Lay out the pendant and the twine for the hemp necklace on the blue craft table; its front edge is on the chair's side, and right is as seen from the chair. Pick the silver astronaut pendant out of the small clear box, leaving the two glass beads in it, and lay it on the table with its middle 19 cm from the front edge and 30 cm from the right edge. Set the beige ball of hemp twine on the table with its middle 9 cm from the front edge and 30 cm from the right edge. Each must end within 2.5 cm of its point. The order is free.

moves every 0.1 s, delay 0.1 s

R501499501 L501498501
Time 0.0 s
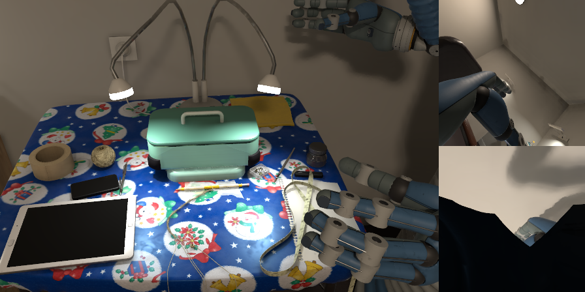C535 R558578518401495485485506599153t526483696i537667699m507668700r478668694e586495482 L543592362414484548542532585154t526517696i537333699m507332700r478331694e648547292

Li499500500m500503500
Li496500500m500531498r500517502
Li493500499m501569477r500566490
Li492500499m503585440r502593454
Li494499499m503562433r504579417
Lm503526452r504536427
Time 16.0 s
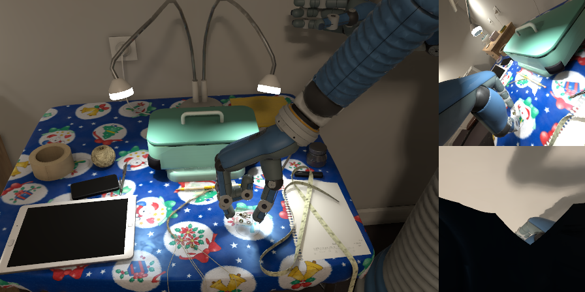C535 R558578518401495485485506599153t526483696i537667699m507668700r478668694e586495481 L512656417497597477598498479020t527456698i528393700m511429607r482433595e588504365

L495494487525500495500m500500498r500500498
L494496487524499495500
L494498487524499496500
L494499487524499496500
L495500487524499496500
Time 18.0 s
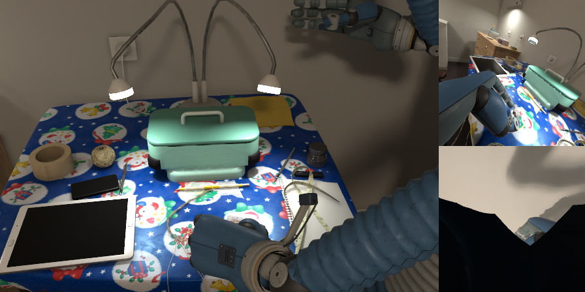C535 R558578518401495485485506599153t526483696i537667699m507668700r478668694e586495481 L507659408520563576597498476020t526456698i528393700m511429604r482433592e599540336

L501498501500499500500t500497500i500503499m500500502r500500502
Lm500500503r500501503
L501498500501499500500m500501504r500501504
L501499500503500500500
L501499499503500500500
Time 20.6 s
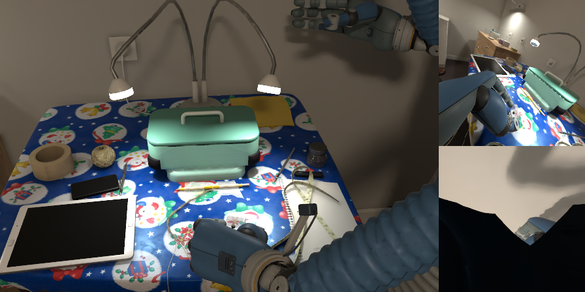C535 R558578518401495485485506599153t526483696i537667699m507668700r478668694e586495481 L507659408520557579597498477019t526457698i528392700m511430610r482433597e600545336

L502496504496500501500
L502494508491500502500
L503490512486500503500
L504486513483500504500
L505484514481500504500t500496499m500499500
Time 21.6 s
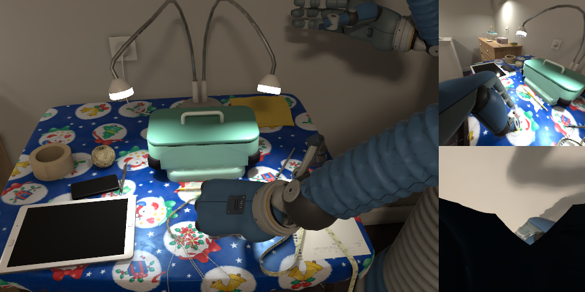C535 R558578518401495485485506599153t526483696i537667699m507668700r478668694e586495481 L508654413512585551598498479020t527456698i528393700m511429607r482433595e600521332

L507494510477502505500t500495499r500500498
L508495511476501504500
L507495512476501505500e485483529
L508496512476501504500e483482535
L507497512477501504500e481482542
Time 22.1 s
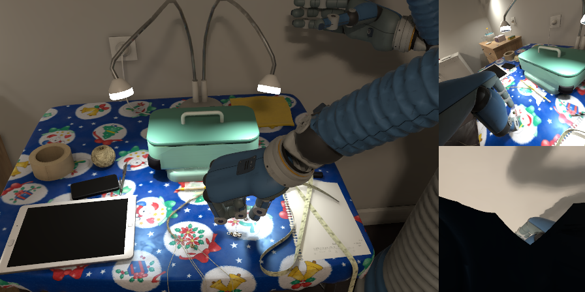C535 R558578518401495485485506599153t526483696i537667699m507668700r478668694e586495481 L510653415505598519598499480019t526456698i528393700m511429605r482433593e598513335

L507497513477501504500e479481550
L507501513476501504500e478485556
L506503513475501505500e478489562
L507506513475501504500
L506508513475501504500
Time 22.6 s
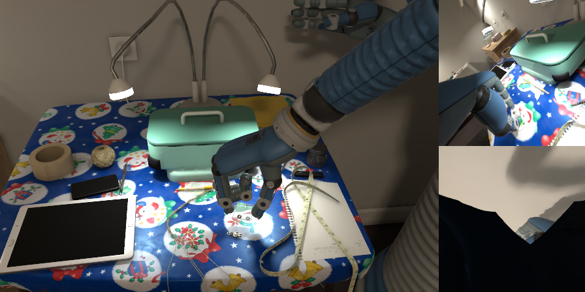C535 R558578518401495485485506599153t526483696i537667699m507668700r478668694e586495481 L512653417498599487598499480019t526456698i528393700m511429605r482433593e591506352

L505508513476500505500
L505508513475500505500
L506508513476500505500
L506509513476500505500e492523571
L505509511480501504500
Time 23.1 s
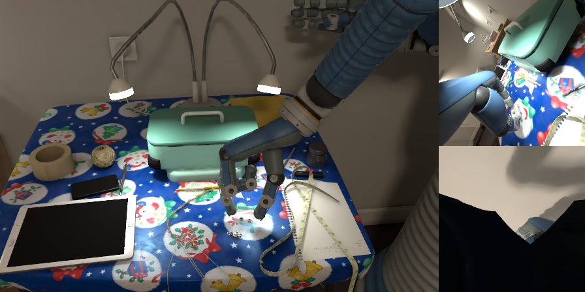C535 R558578518401495485485506599153t526483696i537667699m507668700r478668694e586495481 L513656420491589455598500480019t526456698i528393700m511429605r482433593e585507380

L505510508485501503500
L503509504491501502500
L502509502
L501506499498500501500
hold
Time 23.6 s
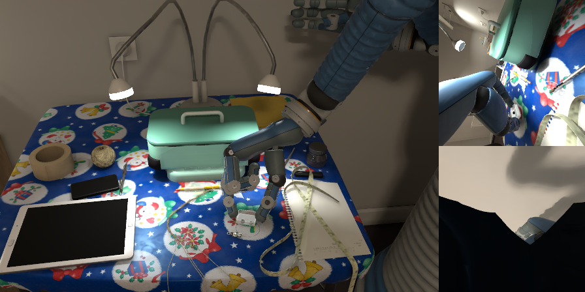C535 R558578518401495485485506599153t526483696i537667699m507668700r478668694e586495481 L514659421488579440598500480019t526456698i528393700m511429605r482433593e584514397

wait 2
Lt501497500i500503500
Lt501500500i501500500
Lt500502500i500498500
Lt500503500i500497500
Lt500504500i499496500
L502501500t501507500i499493500m500501504r500501503
Li499492500m500501509r500502508
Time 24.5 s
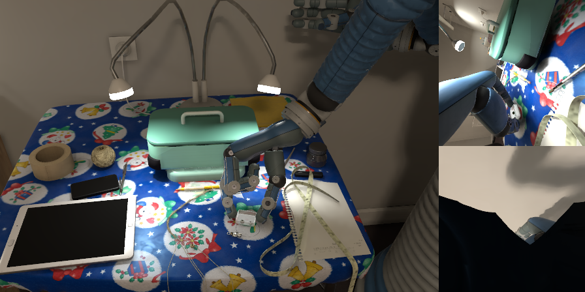C535 R558578518401495485485506599153t526483696i537667699m507668700r478668694e586495481 L514660421487579440598500480023t525459698i528391700m511429605r482433593e584515398

Lt502506500i499493500m499500510r500501509
Li499495500m499500509r500501509
Lt502504500m500501505r500501506
L502499499504501499500t502502500i500502500m500500504r500501504
L502496497510502497500t502496500i501504500
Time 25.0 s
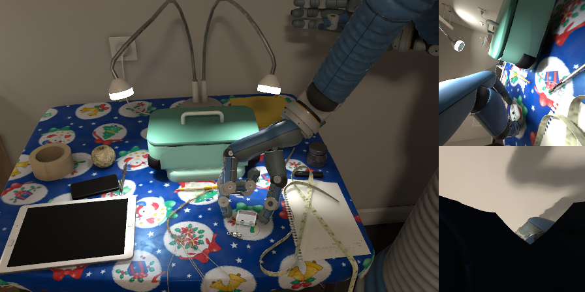C535 R558578518401495485485506599153t526483696i537667699m507668700r478668694e586495481 L514660421488579439598500480034t525465697i526380700m511431617r482435604e584515398

L501493495517502496500t502488499i501512499m500499497r500499497
L501492493521501495500t502480497i502518497m500501495r500500495
L500492492522501495500t502483497i502518497m500501495
L500492492523500495500t500511501i499494501m500500504r500501504
L500493493523500496500t500514502i499491502m500500504r500500505e510500436
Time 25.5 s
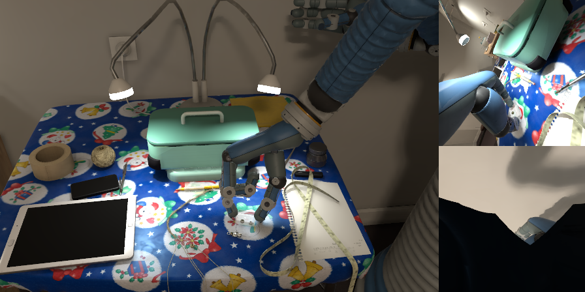C535 R558578518401495485485506599153t526483696i537667699m507668700r478668694e586495481 L514659421491590457597499477016t527454696i528392698m511431614r482435602e585509382

L500494493523499495500t499515502i498490502e512506437
L499496493522499495500t499505501i499497501m500499502e513510442
L499497493522500495500t500499500i500501500
L498497493523500496500
L499498493523500496500i500502499
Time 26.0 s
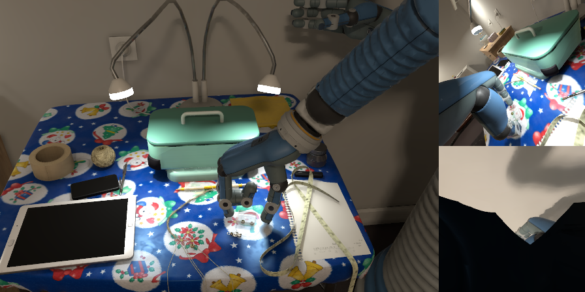C535 R558578518401495485485506599153t526483696i537667699m507668700r478668694e586495481 L514659420498599486597499477035t526467698i526383701m511431619r482435606e589509358

L499499492523499496500
L500500492523499496500
L499501492523499496500
L500502492523499496500
L500502493519499497500
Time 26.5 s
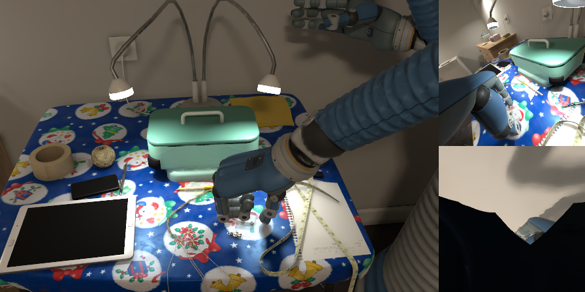C535 R558578518401495485485506599153t526483696i537667699m507668700r478668694e586495481 L514659419505598517597499476032t526466698i527385700m511430619r482435606e596516339

hold
hold
hold
hold
Lt500499500
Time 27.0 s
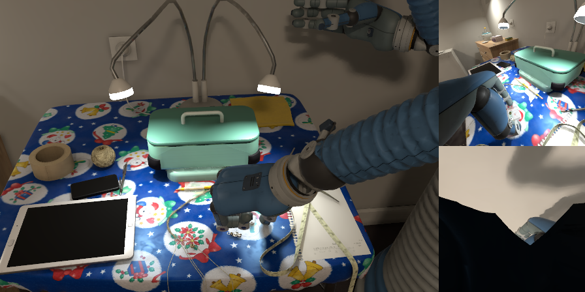C535 R558578518401495485485506599153t526483696i537667699m507668700r478668694e586495481 L514660418508594533597499477032t527466698i527385700m511430619r482435606e600522331

Lt499497500i500503500
L500498501t500496500m500500499r500500499
L500497501t500495499i500504499m500500495r500500495
Lt500494499i500505499m500501495
Lt500495499i501505499m500501495r500500495
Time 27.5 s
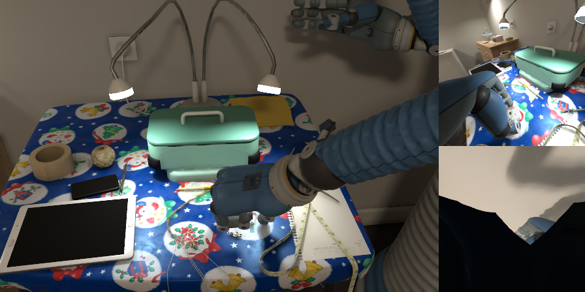C535 R558578518401495485485506599153t526483696i537667699m507668700r478668694e586495481 L513660418508594533597500477026t527461698i527389699m511430616r482435603e600523331

Li500503500m500500495r500500495
Lt500498501i500501501m499499506r500500505
hold
Lt499498501i500502501
Lt499496500i500504500
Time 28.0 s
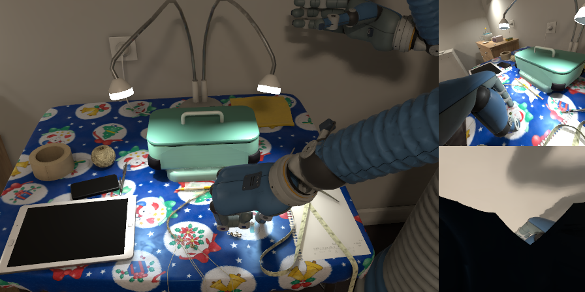C535 R558578518401495485485506599153t526483696i537667699m507668700r478668694e586495481 L513659418508594533597500477020t527457698i528391700m510431619r482435605e600523331

Lt499499500i500505500
Lt500497499i500503499
Lt501494499i501506499m500500496r500500496
Lm500501495r500500495
Lt501493499m500501495r500500495
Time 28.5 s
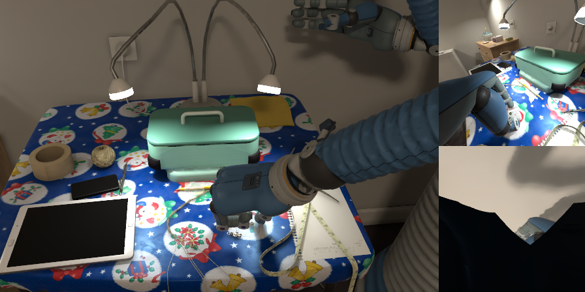C535 R558578518401495485485506599153t526483696i537667699m507668700r478668694e586495481 L513659418508594533597500477018t526456698i528394700m510430618r482435604e600523331

Lm500500495r500500495
Lm500500495r500500495
L502496501m500500495r500499496
L502491502m500500495r500499496
L504488506500498500500m500500495r500499497
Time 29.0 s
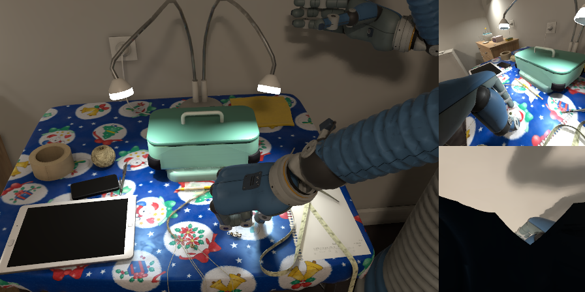C535 R558578518401495485485506599153t526483696i537667699m507668700r478668694e586495481 L514659418508594533597500477017t527455698i528393700m511431610r482435596e600523331

L507487513500493500500m500499496r500499497
L511489520500487500500m500498497r500498498e505518493
L514489526500482500500e506528492
L514490529500479500500
L515491531500478500500
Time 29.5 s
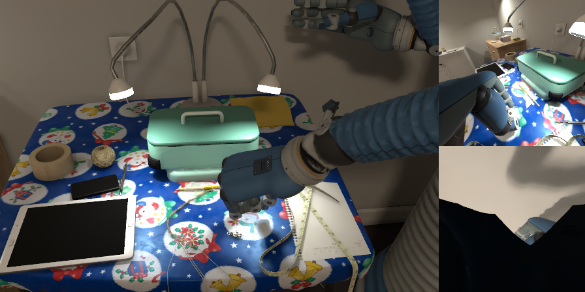C535 R558578518401495485485506599153t526483696i537667699m507668700r478668694e586495481 L516654424502594534600500493018t527455698i528393700m511429604r482432593e603525327

L515492532500478500500
L514493533500479500500
L515497533500479500500e485525530
L516501534500479500500
L517504534500478500500
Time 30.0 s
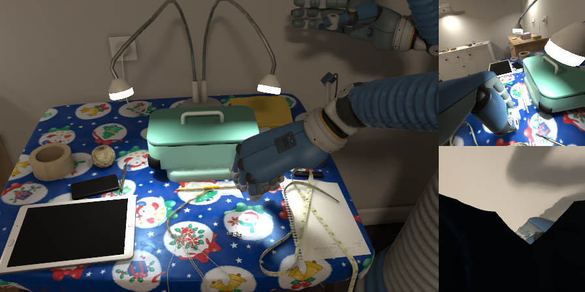C535 R558578518401495485485506599153t526483696i537667699m507668700r478668694e586495481 L521652436491594533597500525018t527455698i528393700m511429604r482432593e600535333

L518506534500478500500
L519507534500478500500
L519506534500478500500
L518507531500480499500
L513507527499484499500e491524544
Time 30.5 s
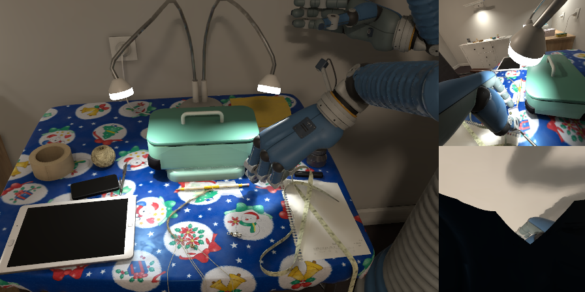C535 R558578518401495485485506599153t526483696i537667699m507668700r478668694e586495481 L528654449481594529584500555018t527455698i528393700m511429604r482432593e594545350

L506507522499490500500
L500508517499495500500
L495507513
L494506509
L495505507
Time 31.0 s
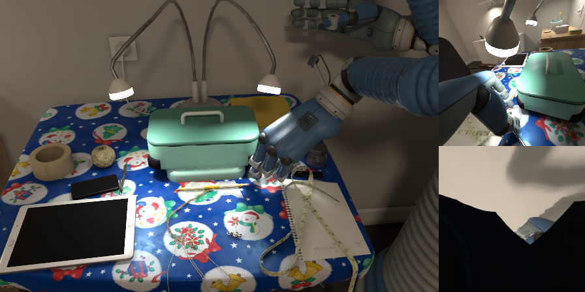C535 R558578518401495485485506599153t526483696i537667699m507668700r478668694e586495481 L529658456478594526576500565018t527455698i528393700m511429604r482432593e591552364

L495503506
L497502505
L498500503
hold
hold
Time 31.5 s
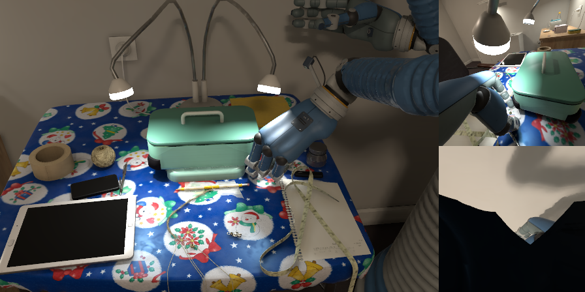C535 R558578518401495485485506599153t526483696i537667699m507668700r478668694e586495481 L527659458478594526576500564018t527455698i528393700m511429604r482432593e591553367

hold
L501500500t501496499i500504499
Lt500499500i500501500
Lt500501500i500499500
Lt500502500i500498500
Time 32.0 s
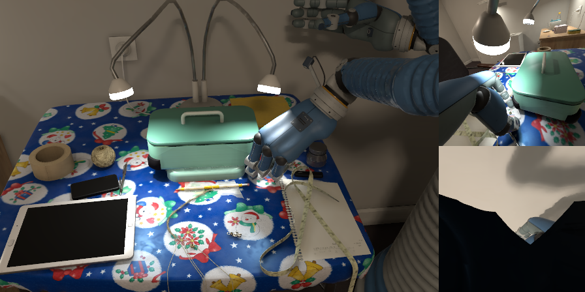C535 R558578518401495485485506599153t526483696i537667699m507668700r478668694e586495481 L527659459478594526576500564019t527455698i528393700m511429604r482432593e591553367

Lt500504500i500497500
Lt500505500i499495500
Lt500510500i499491500m500500503r500502506
Li499495500m500501511r500502508
Lt500508500m500502512r500501509
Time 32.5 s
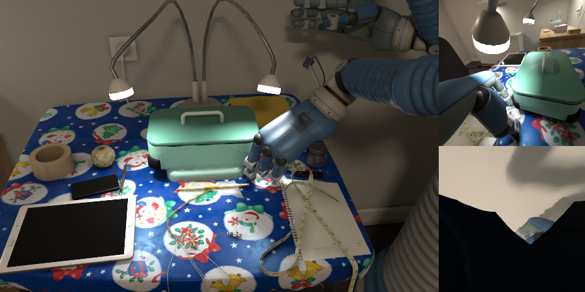C535 R558578518401495485485506599153t526483696i537667699m507668700r478668694e586495481 L527660459478594526576500564030t527463698i527385700m511429606r482434596e591554367

Li500501499m500500509r500501508
Lm500501505
Lm500500504
Lt500500499r500501501
L504497498
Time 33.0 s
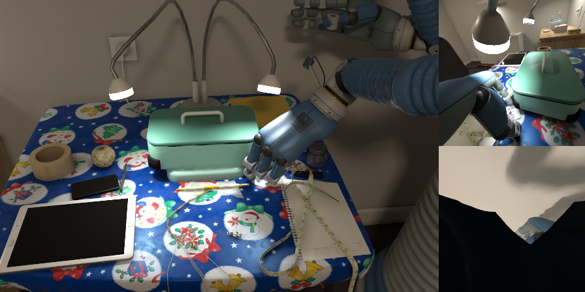C535 R558578518401495485485506599153t526483696i537667699m507668700r478668694e586495481 L527660459478594526576500564034t527468698i527385699m511431619r482435606e591554367

L506495495t499498500r500500501
L508491492t500498500
L509487490
L511480489
L510475486t500499500e501486482
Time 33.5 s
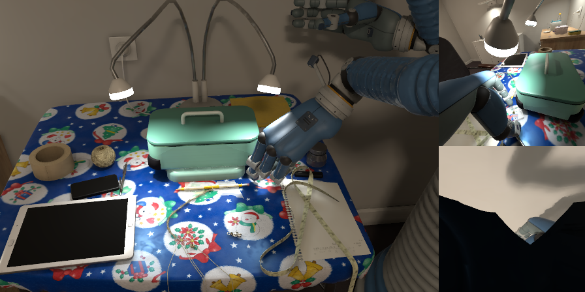C535 R558578518401495485485506599153t526483696i537667699m507668700r478668694e586495481 L530657456477594526576500564033t526466698i527385699m511431619r482435607e591552364

L504476481498505500500e502482477
L497481475495510500500e504480472
L489487468492515500500e505475469
L485490464491518501500e507473466
L483491461490519501500e509474465
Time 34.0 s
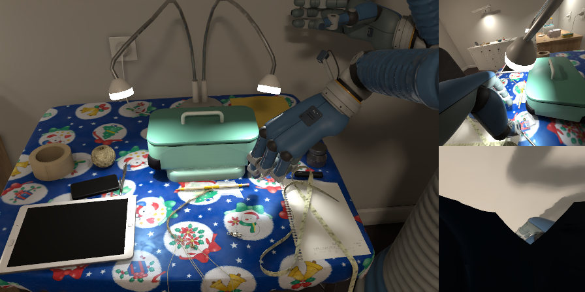C535 R558578518401495485485506599153t526483696i537667699m507668700r478668694e586495481 L529649447479595523583505555032t526465698i527385699m511431619r482435607e592544354

L483493460490519501500
L482494461490519501500
L482495463491520501500
L481496464492520499500
L480497465492519497500
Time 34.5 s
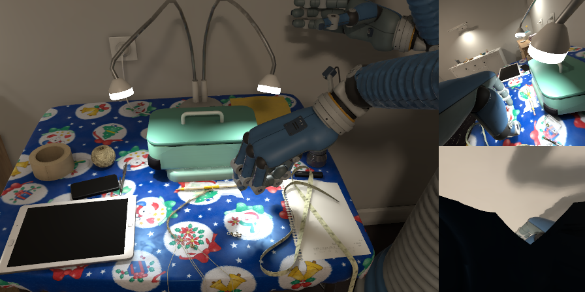C535 R558578518401495485485506599153t526483696i537667699m507668700r478668694e586495481 L521648431484598514595512528032t526465698i527385699m511431619r482435607e596533341

L479498466493519496500
L480500468493519495500e506477488
L480501468493519495500e504479493
L481502468493519494500e501478499
L480502468493519495500
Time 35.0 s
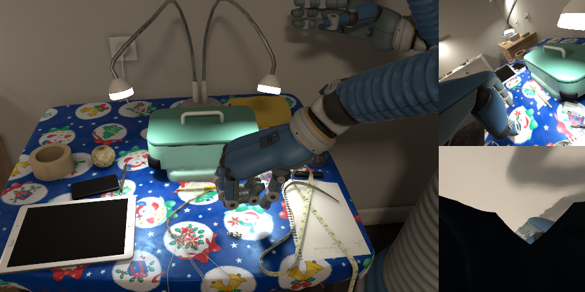C535 R558578518401495485485506599153t526483696i537667699m507668700r478668694e586495481 L513649417494600507600506498032t526465698i527385699m511431619r482435607e599522333

L480501470493518495500
L485499479495513497500
hold
hold
hold
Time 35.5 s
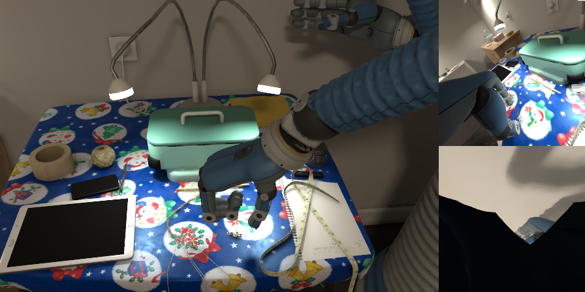C535 R558578518401495485485506599153t526483696i537667699m507668700r478668694e586495481 L507650407502600501597498477032t526465698i527385699m511431619r482435607e598512336

hold
hold
hold
hold
Lt500506502i499493502
Lt500521503i499482502
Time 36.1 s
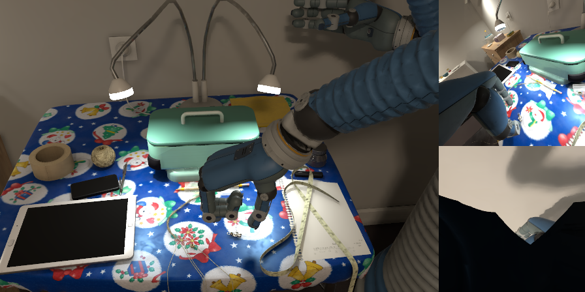C535 R558578518401495485485506599153t526483696i537667699m507668700r478668694e586495481 L506650407501600500597499478032t526465698i527385699m511431619r482435607e598512336

Lt500536502i499462501
Lt500539499i500462498
Lt501529496i501473496
Lt501517496i501486496
Lt500508498
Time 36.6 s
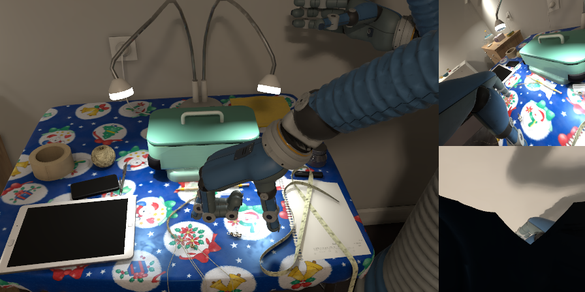C535 R558578518401495485485506599153t526483696i537667699m507668700r478668694e586495481 L506650407501600500597499478099t527510699i527340700m511430620r482435607e598512336

hold
hold
hold
Lt500491502i500510501
Lt500483502i500513501
Lt500484501
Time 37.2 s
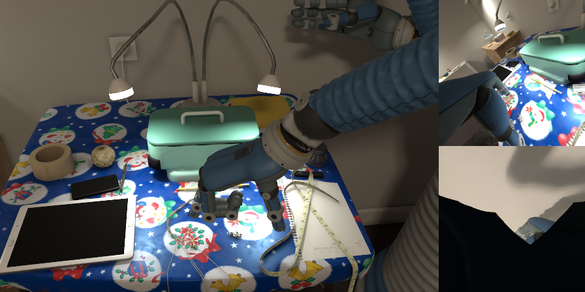C535 R558578518401495485485506599153t526483696i537667699m507668700r478668694e586495481 L506650407501600500597499478106t527516697i527338699m511430620r482435607e598512336

Lt499489500i499511500
Lt499490500i499512500
Lt500488500i500512500
Lt500489500i500511500
Lt500491500i500511500
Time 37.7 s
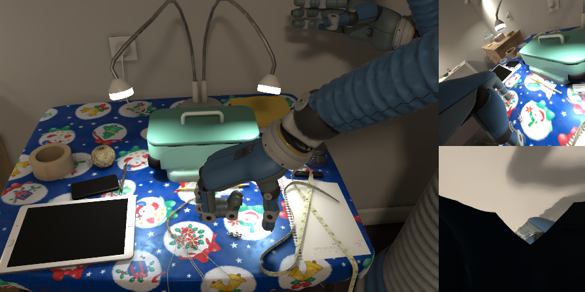C535 R558578518401495485485506599153t526483696i537667699m507668700r478668694e586495481 L506650407501600500597499478072t526493698i526360700m511430620r482435607e598512336

Lt500491500i500512500
Lt500491500i500512496
Lt500491500i502512488
Lt501491496i504512480
Lt501491490i503510483
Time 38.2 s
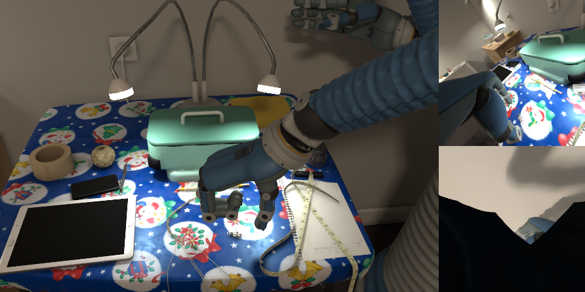C535 R558578518401495485485506599153t526483696i537667699m507668700r478668694e586495481 L506650407501600500597499478047t526478698i527380695m511430620r482435607e598512336

Lt502490484i501503491
Lt501495489i500502498
Lt500497495
Lt501496492
hold
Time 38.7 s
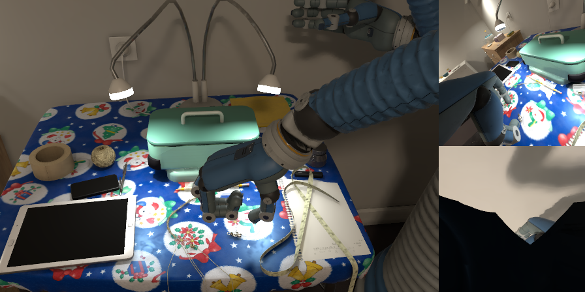C535 R558578518401495485485506599153t526483696i537667699m507668700r478668694e586495481 L506650407501600500597499478030t528466683i530390678m511430620r482435607e598512336

Lt501496494
Lt500500502i500502500
Lt500497502i501505498m500500497r500500497
Lt500500501i500501500m500499500r500501500
L502502501t501498497i500498500m500500501r500500501
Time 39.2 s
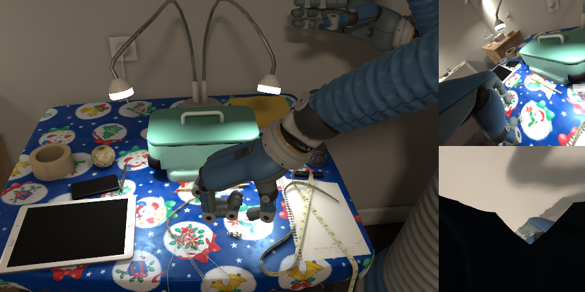C535 R558578518401495485485506599153t526483696i537667699m507668700r478668694e586495481 L506650407501600500597499478025t529462678i531392678m511430619r482435606e598512336

L502510500t500499498
L503518500
L502522500
L502523501
L501523501
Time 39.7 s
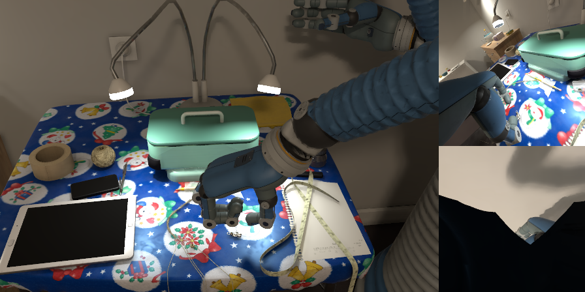C535 R558578518401495485485506599153t526483696i537667699m507668700r478668694e586495481 L507655407501600500597499478024t529460676i531390678m511430620r482435607e597516337

Re500499501 L501519501e497525504
L501515501e499521502
L501510500e499517502
L501508500e498513504
L501505500e498510504
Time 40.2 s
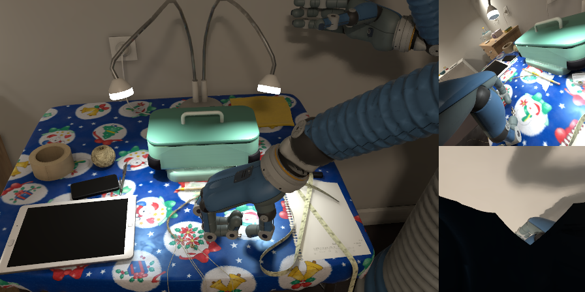C535 R558578518401495485485506599153t526483696i537667699m507668700r478668694e586495481 L507664407501600500597499478024t529460676i531390678m511430620r482435607e597523337

L502503501e498508504
Le498505504
hold
hold
hold
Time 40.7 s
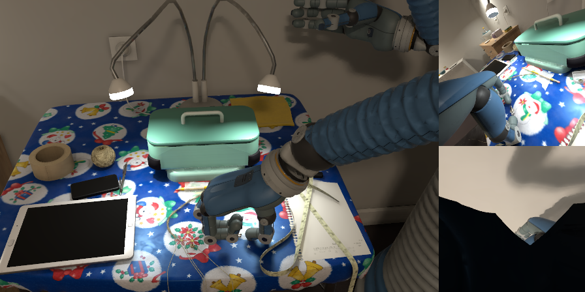C535 R558578518401495485485506599153t526483696i537667699m507668700r478668694e586495481 L507665407501600500597499478024t529460676i531390678m511430620r482435607e597525337

Lt500494500i500504501
Lt500493500
Li500505500
Li501506500
Lt500498500i501506500
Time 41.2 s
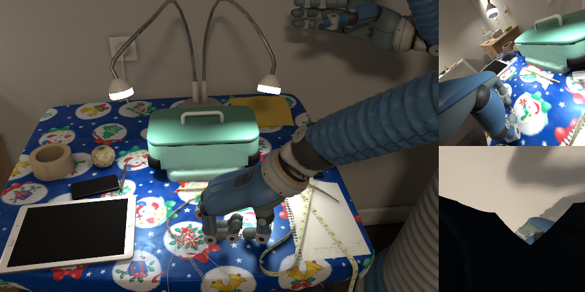C535 R558578518401495485485506599153t526483696i537667699m507668700r478668694e586495481 L507665407501600500597499478015t529453676i531395679m511430620r482435607e597525337

Li501505500
Lt500498500i500505500
Lt500498500i500505500
Lt500501500i500501500
Lt500500499i500501499m500500499r500500498
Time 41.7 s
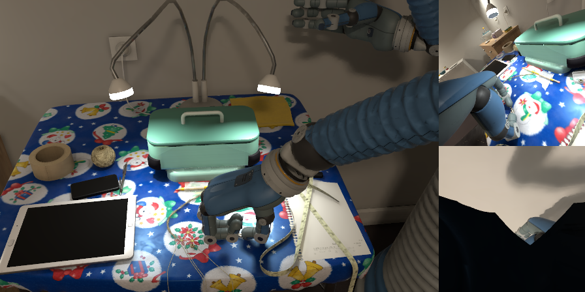C535 R558578518401495485485506599153t526483696i537667699m507668700r478668694e586495481 L507665407501600500597499478009t529451676i532402679m511430620r482435607e597525337

Lt500498498i500502498m500501495r500500495
Lt500498499
Lt500497499i500504499m500501495r500500495
Lm500500495r500500495
Lm500500495
